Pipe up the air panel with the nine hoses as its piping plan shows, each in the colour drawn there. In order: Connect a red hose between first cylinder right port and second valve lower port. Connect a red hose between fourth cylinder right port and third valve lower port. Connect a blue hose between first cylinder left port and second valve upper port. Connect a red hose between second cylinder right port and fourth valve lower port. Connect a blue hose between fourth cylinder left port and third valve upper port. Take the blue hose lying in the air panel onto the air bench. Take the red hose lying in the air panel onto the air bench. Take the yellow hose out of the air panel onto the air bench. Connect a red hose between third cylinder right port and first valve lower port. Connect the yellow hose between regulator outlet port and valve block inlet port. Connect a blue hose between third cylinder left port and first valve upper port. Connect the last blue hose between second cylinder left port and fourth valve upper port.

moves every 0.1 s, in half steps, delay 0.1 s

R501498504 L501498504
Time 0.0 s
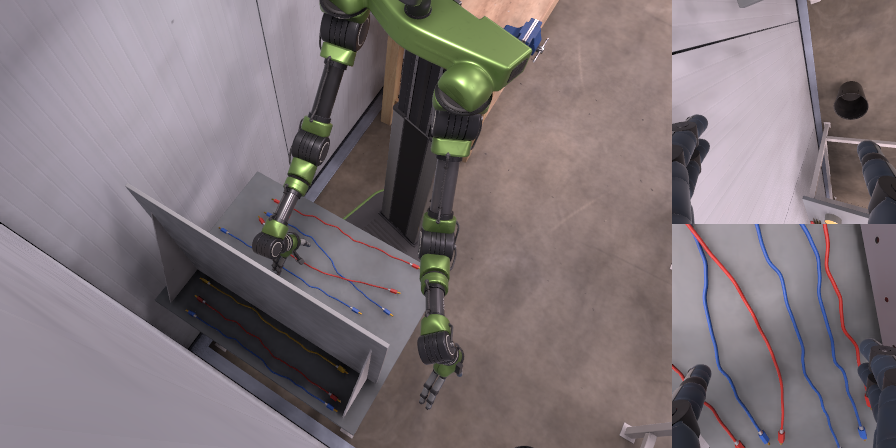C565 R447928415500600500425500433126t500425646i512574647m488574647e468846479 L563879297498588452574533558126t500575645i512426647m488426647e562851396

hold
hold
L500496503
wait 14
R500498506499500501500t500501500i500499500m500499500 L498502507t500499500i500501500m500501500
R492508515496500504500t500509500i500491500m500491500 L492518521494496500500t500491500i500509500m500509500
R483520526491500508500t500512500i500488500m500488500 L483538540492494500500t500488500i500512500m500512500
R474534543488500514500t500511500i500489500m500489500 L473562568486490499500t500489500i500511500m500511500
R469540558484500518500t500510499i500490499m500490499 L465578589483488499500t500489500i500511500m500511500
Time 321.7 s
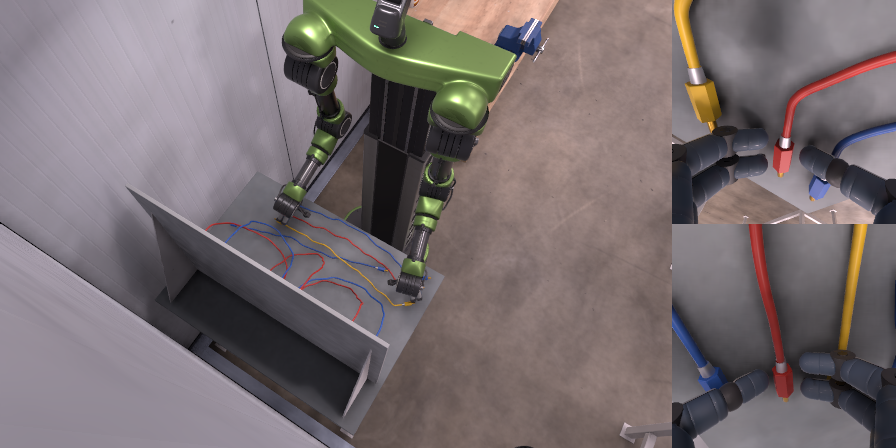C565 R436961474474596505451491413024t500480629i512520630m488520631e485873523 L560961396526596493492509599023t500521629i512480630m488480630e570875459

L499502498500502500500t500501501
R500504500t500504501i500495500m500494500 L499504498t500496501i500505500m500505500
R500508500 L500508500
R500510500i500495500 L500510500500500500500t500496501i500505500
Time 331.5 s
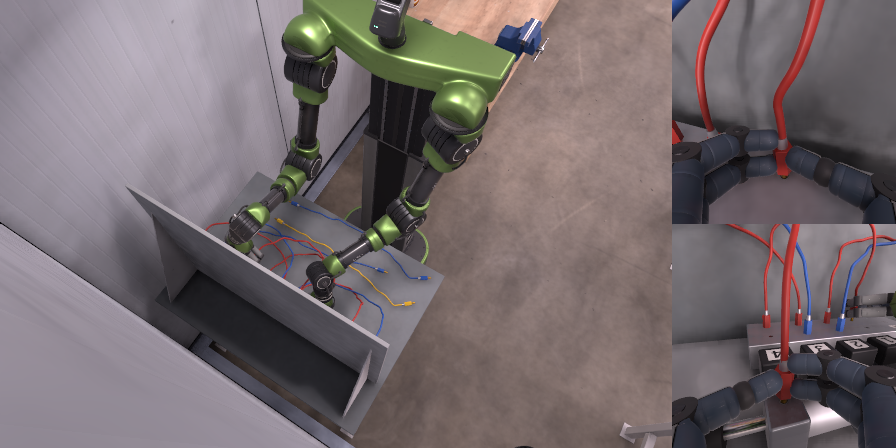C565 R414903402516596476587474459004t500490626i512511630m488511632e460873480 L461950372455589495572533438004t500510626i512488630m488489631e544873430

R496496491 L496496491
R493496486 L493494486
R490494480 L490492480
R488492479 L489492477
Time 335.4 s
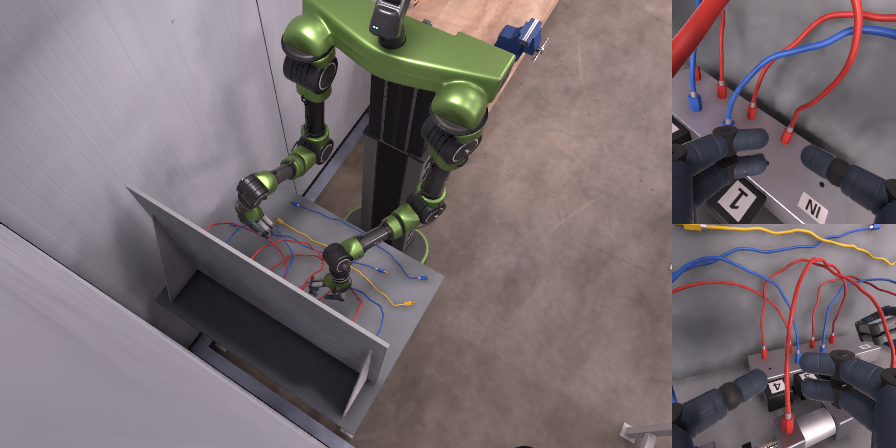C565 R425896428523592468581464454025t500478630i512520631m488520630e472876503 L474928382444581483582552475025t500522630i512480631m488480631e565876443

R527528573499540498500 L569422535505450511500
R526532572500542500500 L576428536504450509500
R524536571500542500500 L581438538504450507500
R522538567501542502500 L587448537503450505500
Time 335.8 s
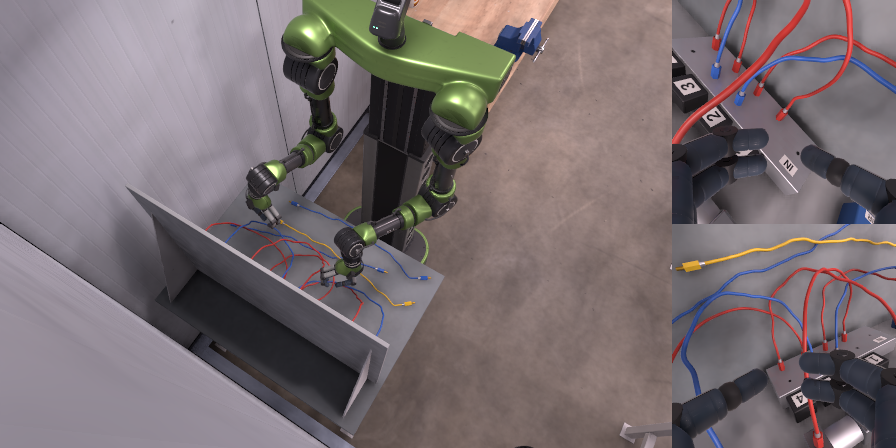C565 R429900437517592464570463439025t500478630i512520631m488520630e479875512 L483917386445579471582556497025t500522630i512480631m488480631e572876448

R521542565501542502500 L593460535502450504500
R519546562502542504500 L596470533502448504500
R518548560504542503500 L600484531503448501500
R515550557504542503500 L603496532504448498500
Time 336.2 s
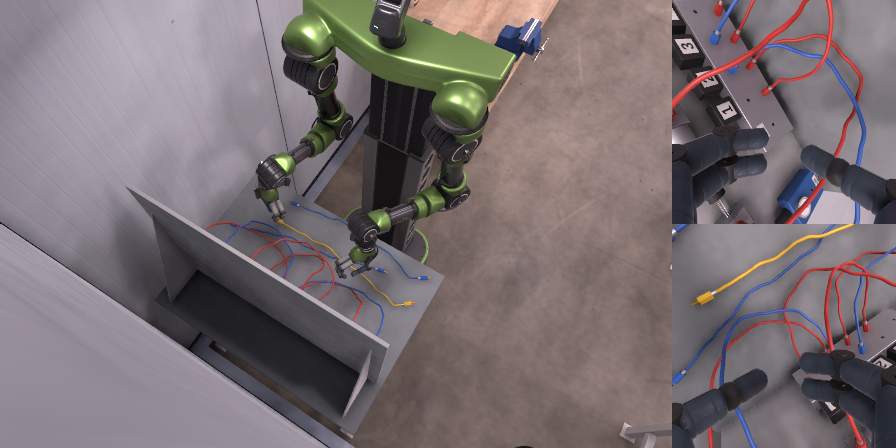C565 R432907448508592461555464425025t500478630i512520631m488520630e487873522 L498910392453578458578559520025t500522630i512480631m488480631e583874454

R513552554504540504500 L606510530504450496500
R511556550504540504500 L607522527506450495500
R510558547504540504500 L605536524506450495500
R509558545506542504500 L605546522508450494500
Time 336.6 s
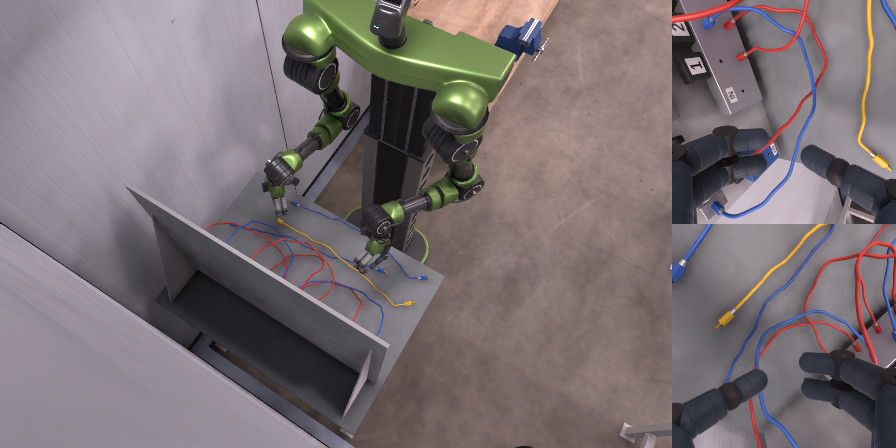C565 R434915456497593462537466413025t500478630i512520631m488520630e493869530 L515911396467579448570557543025t500522630i512480631m488480631e594870460

R506558539506542504500 L602556517510450493500
R504560536507540505500 L600562513512450492500
R503560530509540505500 L596570509512450492500
R503560528509540505500 L589574503513450491500
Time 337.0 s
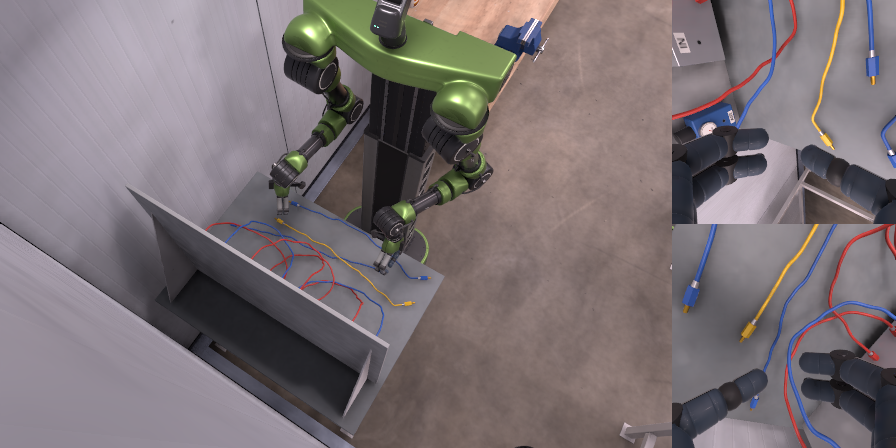C565 R435925463487594467517469406025t500478630i512520631m488520630e495867534 L531919399485583446557552563025t500522630i512480631m488480631e600866468

R500560522508540503500 L581580498513450491500
R498560519508540503500 L573580491516452492500
R495560513510540502500 L563582482517452494500
R495560507510540502500 L553582476519452493500
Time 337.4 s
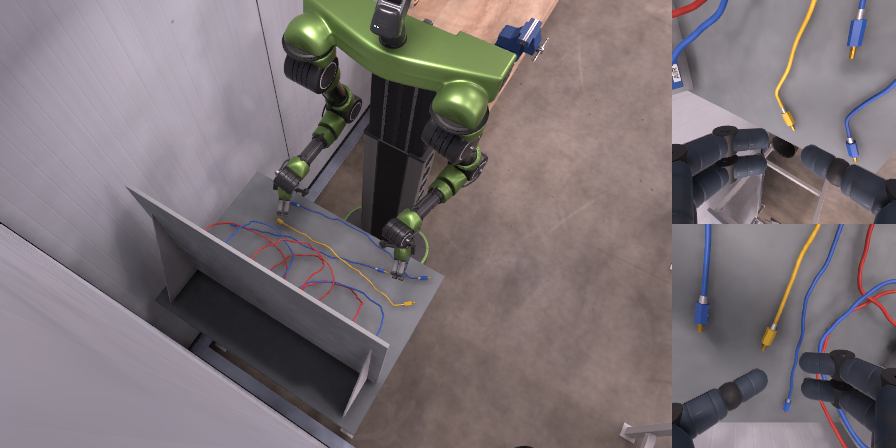C565 R435934467479594475496474404025t500478630i512520631m488520630e494868535 L545931399503587450540545580025t500522630i512480631m488480631e595866475

R492558502512540501500 L541578466521452492500
R491558500512540501500 L529574459522454494500
R490556494511540499500 L515568448522454496500
R488554490513540498500 L504562440523454497500
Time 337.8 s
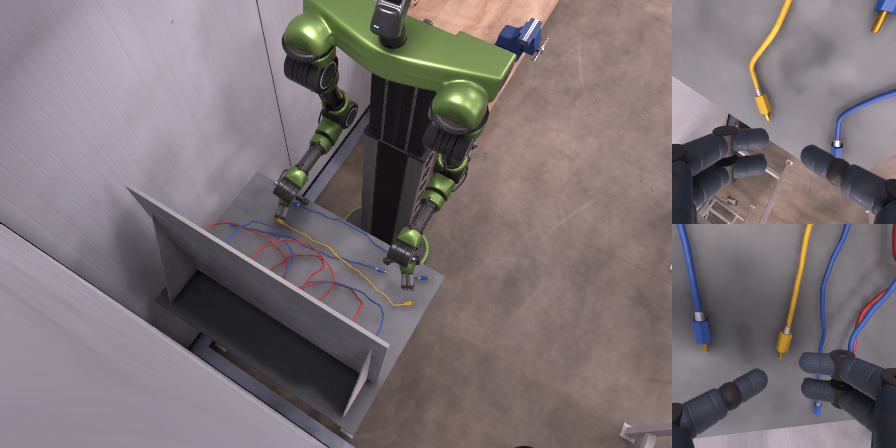C565 R433945468473595488472480406025t500478630i512520631m488520630e489871528 L554946394519592465515533593025t500522630i512480631m488480631e579872469

R489548487513538498500 L491552437521458498500
R488542486510534497500 L482540437520462499500
R491534487508526498500 L478526446515470499500
R493524490506520499500 L481516456512478501500
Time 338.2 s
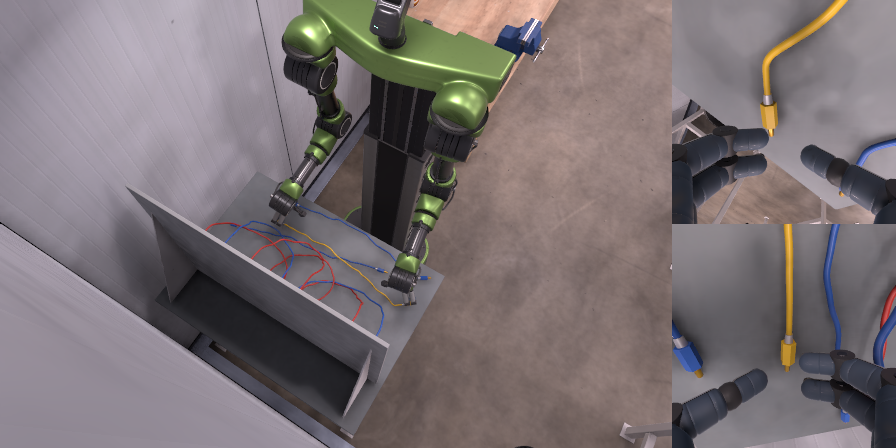C565 R432952467472596498455486412025t500478630i512520631m488520630e485873522 L553954386526594479496522597025t500522630i512480631m488480631e571875457

R496514493 L487506473507486501500
hold
hold
hold
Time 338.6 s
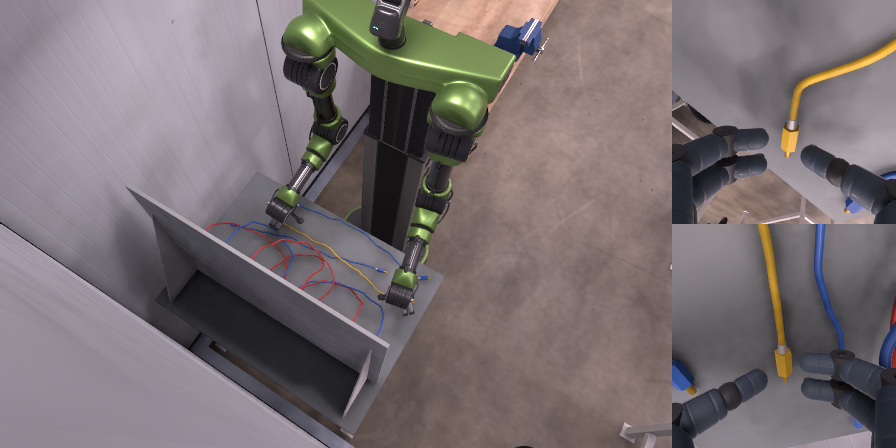C565 R431956465473596503448488415025t500478630i512520631m488520630e482874517 L550956380527595487486517597025t500522630i512480631m488480631e567876448

hold
R501500502
hold
R499502503
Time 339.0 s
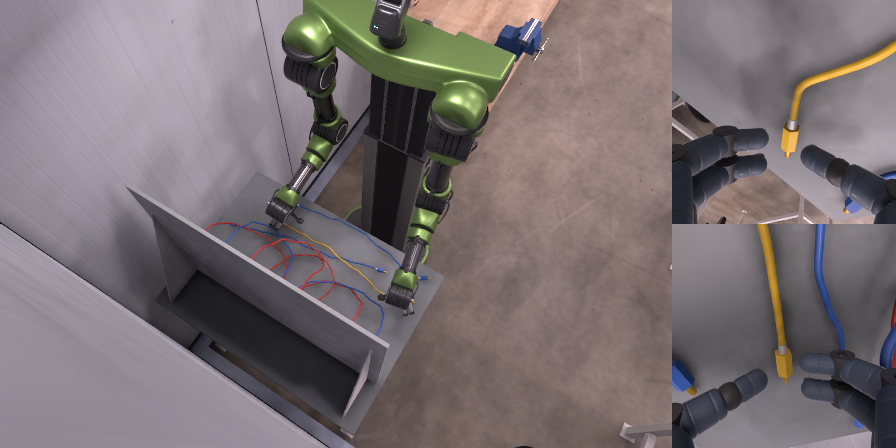C565 R431956465473596503448488416025t500478630i512520631m488520630e482874517 L550956380527595487486517597025t500522630i512480631m488480631e567876447

L501500502
hold
hold
R498506496500502500500 L502512504505500502500
R497512495 L502522504510498502500
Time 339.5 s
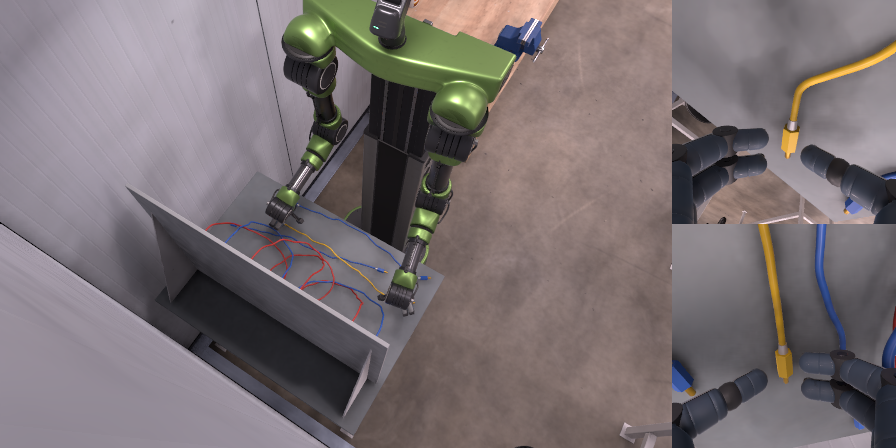C565 R431956465473596503448488416025t500478630i512520631m488520630e482874517 L550956380527595487486517597025t500522630i512480631m488480631e567876447

R497522495502502499500 L501528502512498501500
R499528498503502496500 L501526502512498501500
R499526498503500496500 L501522502510500502500
R500520500504500498500 L501516502
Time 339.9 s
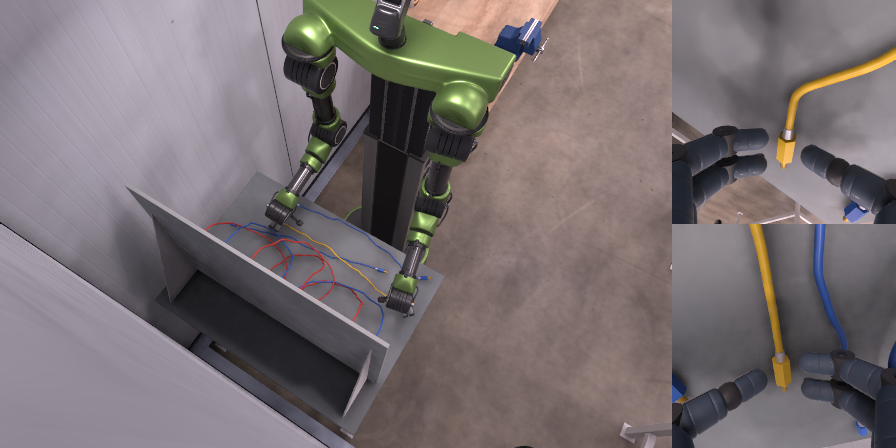C565 R430959464473596504447489416025t500478630i512520631m488520630e481875515 L550960380527596493485512598025t500522630i512480631m488480631e566876444

hold
hold
hold
hold
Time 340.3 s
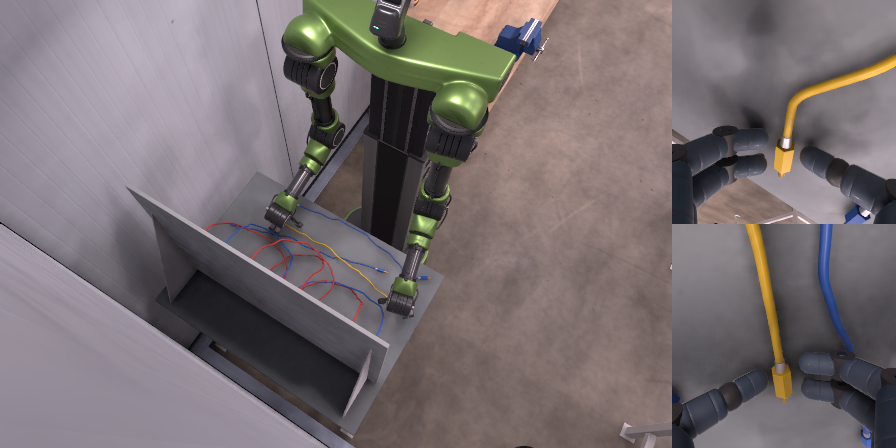C565 R430961464474596506447491416024t500479629i512520631m488520630e479875513 L550961380526596495485509598024t500521629i512480631m488480631e565876442

R501506502t500504500i500496500m500496500 L501506502t500497501i500504500m500504500
R501508502i500495500m500495500 L501510502t500496501i500505500m500505500
R500512500t500504501i500495500 L500512500500500500500t500496501i500505500m500505500
R500514500t500503501i500495500m500495500 L500514500t500496501i500505500m500505500
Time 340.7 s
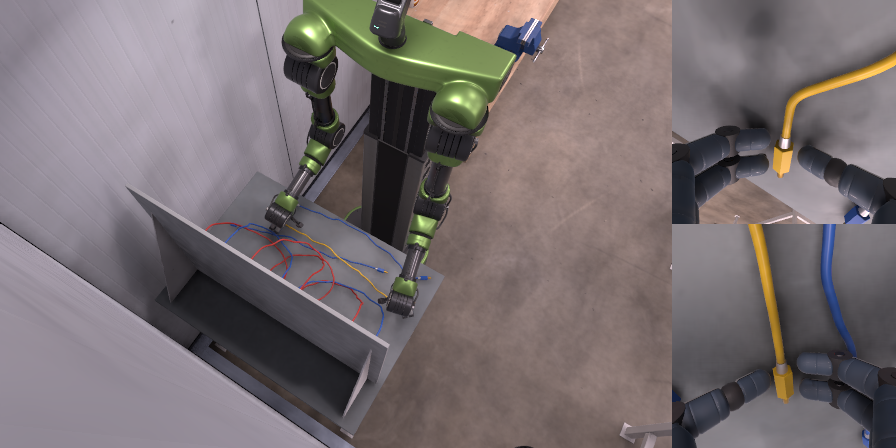C565 R430962465474596506447491416017t500483628i512517630m488517630e479875513 L550962381526597496485509598017t500517628i512483631m488483631e565876442

Rt500503501i500495500m500495500 L501514497t500497501i500505500m500505500
Rt500503502 Lt500497502m500505500
R499512498t500497502i500496501m500501500 Lt500502502i500504501m500500499
Rt500501500i500498500m500497498 Lt500499500i500502500m500503498
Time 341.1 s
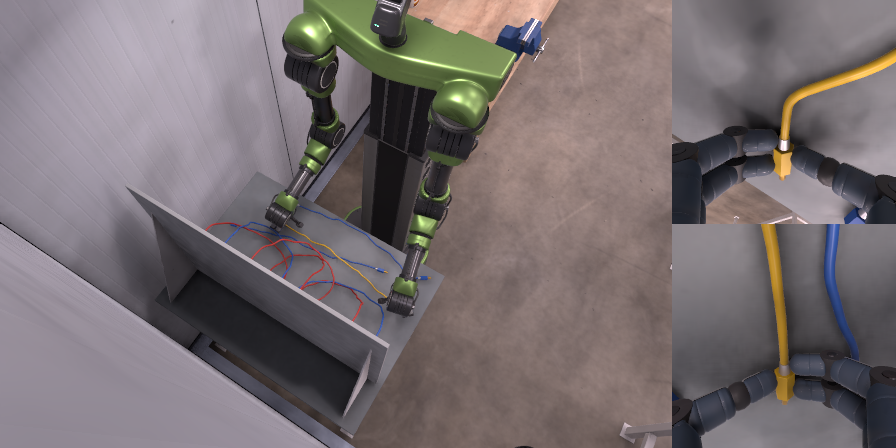C565 R430962465474596506447491416009t500487627i512513629m488514631e479875513 L550962381525597496485508598009t500513628i512487629m488486631e565876441

R499510498500500500500t500510495i500492497m500490495 L502510499t500490494i500508496m500510494
R500508500t500517489i500487493m500483491 L500508500t500483488i500513493m500516491
R500502500t500519487i500485492m500482490 L500502500t500481486i500515492m500518489
R500498500m500483490 L501498502t500483488m500517490
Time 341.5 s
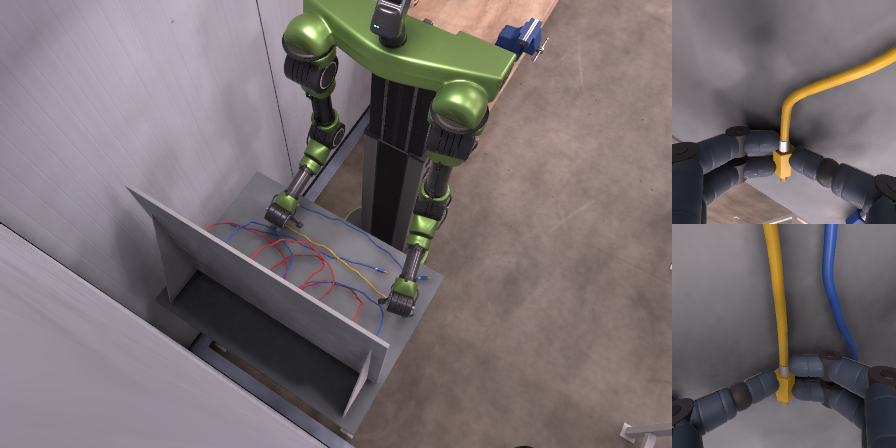C565 R430962464474596506447491416007t500488626i512511628m488512630e479875513 L550962380525597496485509598006t500512626i512489628m488488630e565876441

R500494500t500517488 L501494502499500498500
R500490500i500485492 L501488502497500499500
R501484502498500501500 L501482502495500498500t500485490i500514493m500516491
R501476502496500502500t500513492i500486492m500485492 L501474502492500497500t500488493i500512493m500513493
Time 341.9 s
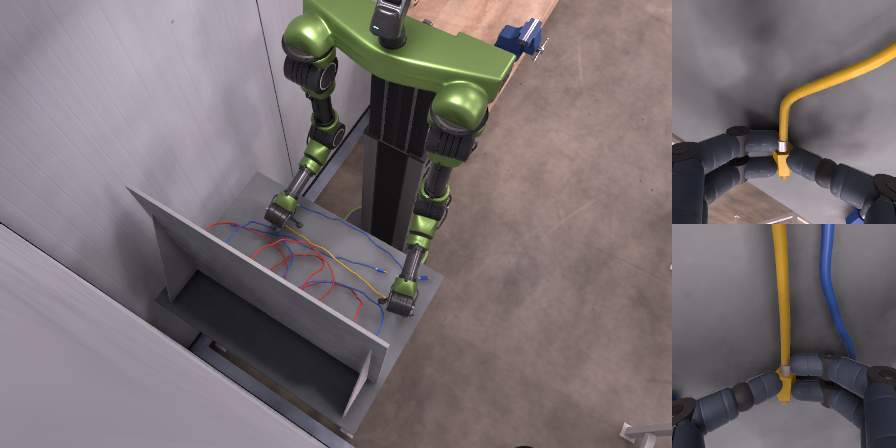C565 R430962464474596506447491416005t500490625i512512630m488512630e479875513 L550962380526597495485509598005t500510625i512489629m488488629e565876442

R502468504495500503500t500510494i500488494m500487493 L501466502487500497500t500489494i500511494m500512494
R502464504495500503500 L502462504486500498500
R501472502t500511494 L501470502
hold
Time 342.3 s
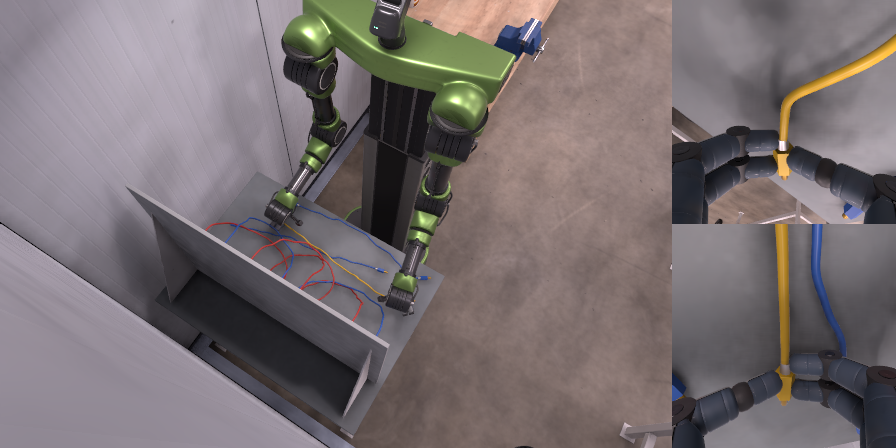C565 R430957464473596504447489416005t500490625i512512630m488512630e481875516 L550957380527596490485515598005t500511625i512489630m488489630e567876446

R501492502
hold
R501498502
hold
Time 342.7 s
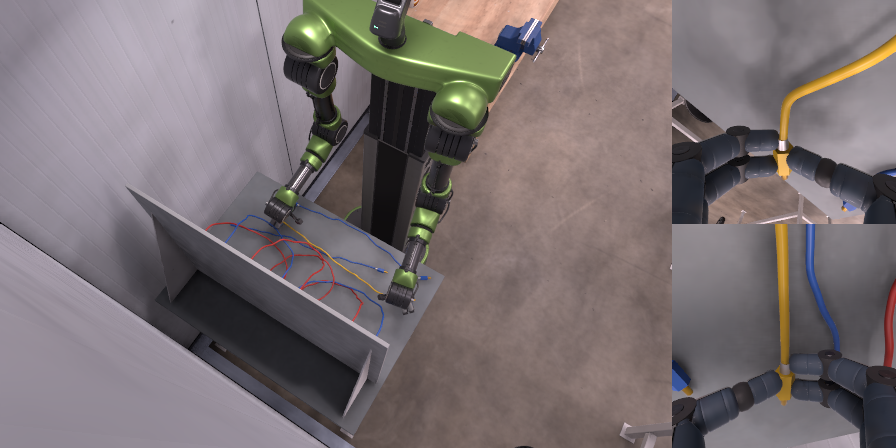C565 R430955464473596503447488416005t500490626i512512630m488512630e482875517 L550955380527595487485517597005t500511625i512488630m488489630e567876448

R502498504499500503500 L502498504498502501500
R511482508494494505500 L502488508494508501500
R524462513488488508500 L503476514488516499500
R539438516483480511500 L503462521484528499500
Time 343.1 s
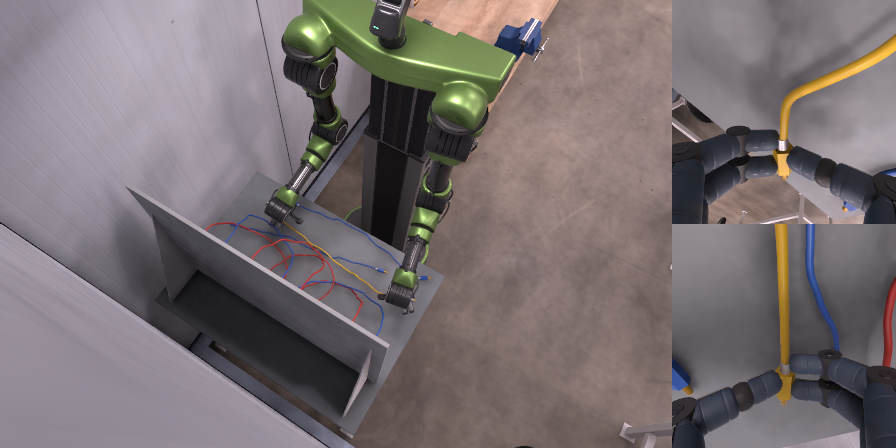C565 R431954465472596501448486416005t500490626i512512630m488512630e483874520 L550954380527595485487519597005t500511625i512488630m488489630e568876450

R552420515477472512500 L503452523479536502500
R559408507473468513500 L501450524477542503500
R564402495471466514500t500512492i500487492m500486492 L499450521475544503500
R566400481470466512500t500514491i500485491m500485491 L496452515475544503500
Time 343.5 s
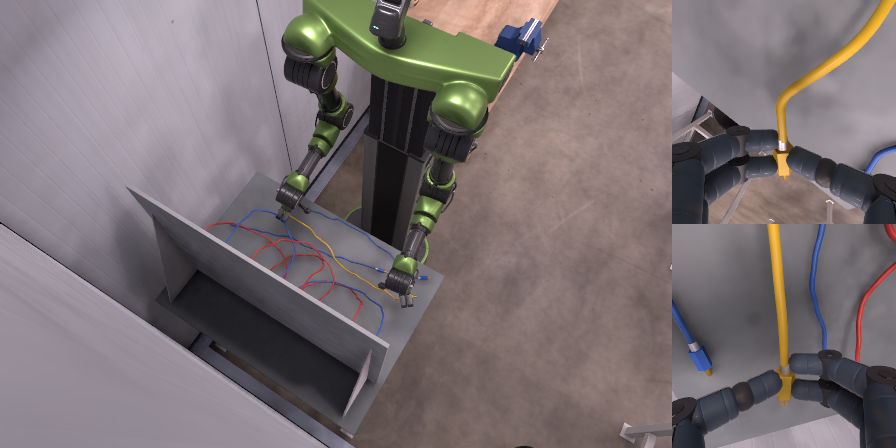C565 R437943466467594488460474412005t500490626i512512631m488512630e488870532 L550948383523593472503528596005t500511625i512488630m488489630e572875458

R569400468472466511500t500516489i500484490m500483490 L494454510476544505500
R569402455473464509500t500517488i500483489m500482489 L491458504478546506500
R568404444475464508500 L488460499478546506500
R568410435476464505500 L488464495481546507500
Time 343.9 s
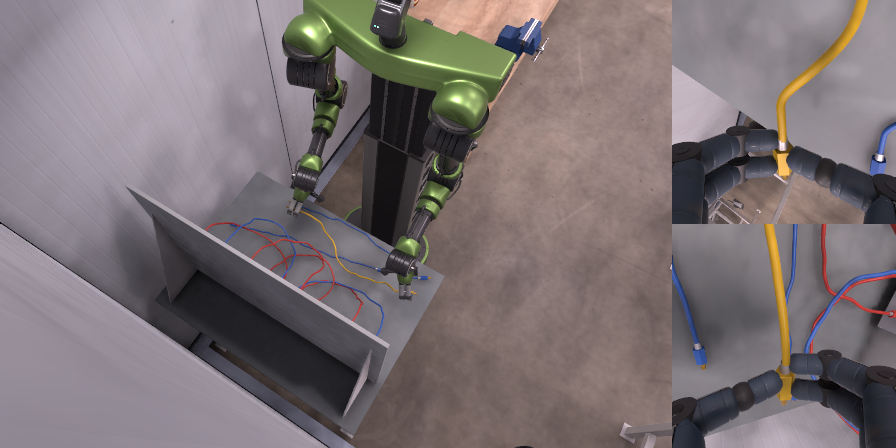C565 R448927461465588468479459411004t500490625i512512630m488512631e482864548 L549941385511589456525540588005t500511625i512488630m488489630e579872468

R568416426476466505500 L487468491481546507500
R568422420477466503500 L484472486482548509500
R566428412479466502500 L484474481482548509500
R565436406480466501500t500515490i500484491m500484490 L481478476485548510500
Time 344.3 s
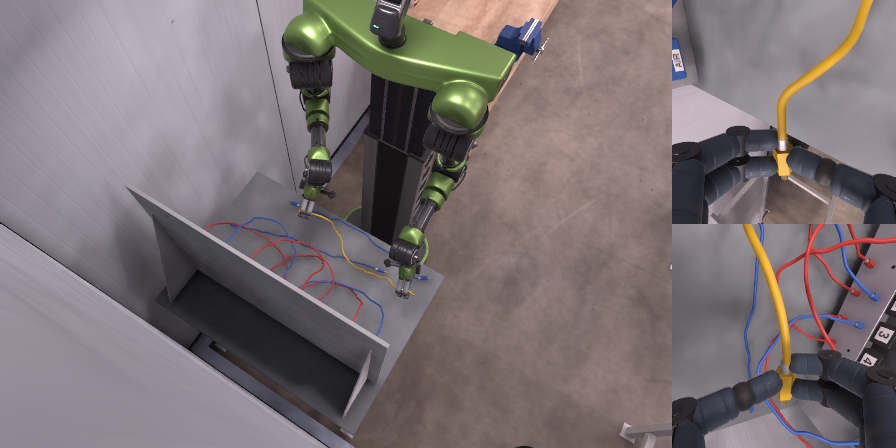C565 R459913450470581450497447415004t500490625i512511630m488511631e468864548 L547935383495584446544550574005t500511625i512488630m488489630e583869475

R564444399483464502500t500512493i500487493m500486492 L480482472487548509500
R564452395485464501500m500487492 L477484467487548509500
R561460389485464501500 L475486463488550508500
R560472386488464499500 L474490461490550507500
